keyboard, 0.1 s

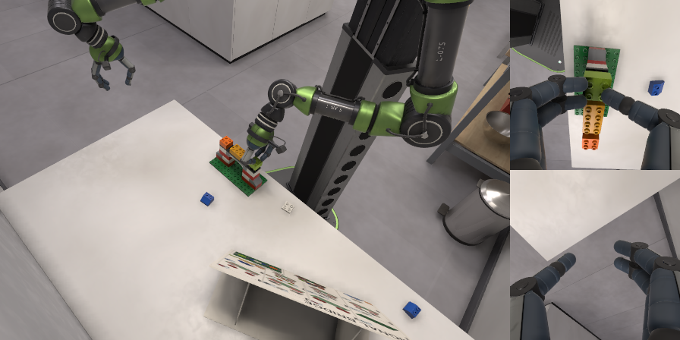R -369 666 812, 1 100 1, -94 1 -34, 46, tips 0 -33 146, 12 31 146, -12 31 146. L 85 746 597, 0 100 0, -69 0 -72, 15, tips 0 16 129, 12 -16 131, -12 -16 131. Base. Camera 1629, 9 80 60, 99 -11 0

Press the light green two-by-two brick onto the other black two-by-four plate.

L> x15
